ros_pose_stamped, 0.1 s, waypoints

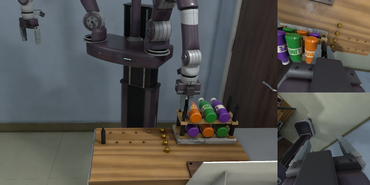R 213 -512 317, 0 0 -100, 0 -100 0, 94. L 272 425 187, -1 0 -100, 52 -86 -1, 19. Base. Camera 1273 692 752, -80 -40 -44, -46 89 4
right_pose: {position: {x: 0.2134, y: -0.5123, z: 0.3167}, orientation: {x: -1.000, y: 0.000, z: 0.001, w: 0.001}}
right_gripper: {position: 0.0940}
left_pose: {position: {x: 0.2724, y: 0.4246, z: 0.1870}, orientation: {x: -0.963, y: -0.268, z: 0.002, w: 0.003}}
left_gripper: {position: 0.0185}
base: {forward: 0.0000, left: 0.0000, turn_left: 0.000}

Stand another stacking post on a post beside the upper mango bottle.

right_pose: {position: {x: 0.2132, y: -0.5123, z: 0.3168}, orientation: {x: -1.000, y: 0.000, z: 0.000, w: 0.000}}
left_pose: {position: {x: 0.2723, y: 0.4250, z: 0.1823}, orientation: {x: -0.964, y: -0.266, z: 0.002, w: -0.001}}
left_gripper: {position: 0.0000}
base: {forward: 0.0002, left: -0.0002, turn_left: -0.001}
